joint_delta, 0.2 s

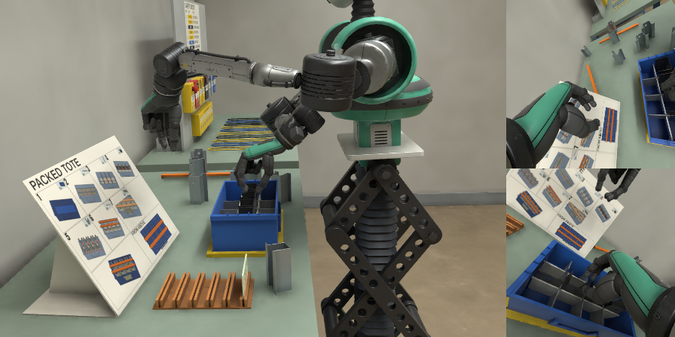R joints 52 -11 -91 99 2 -113 95, 305 190 131, 20 0 -98, 98 -7 20, 17, tips 15 31 124, 24 63 125, 6 63 125, -10 40 66, -21 39 59. L joints 80 71 -71 99 108 -67 -35, 484 265 264, 1 0 -100, -51 86 -1, 24, tips 15 -27 124, 24 -67 125, 6 -66 125, -10 -40 66, -22 -39 59. Torso joints 357. Base. Camera 215 1448 507, 7 -97 -25, -100 -6 -4

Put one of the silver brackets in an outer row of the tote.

R517549540551526490475507t500497500i500503500m500503500r500500499l500500500 L500499500500499500501500t500500500i500500500m500500500r500500499l501501500 B500500500
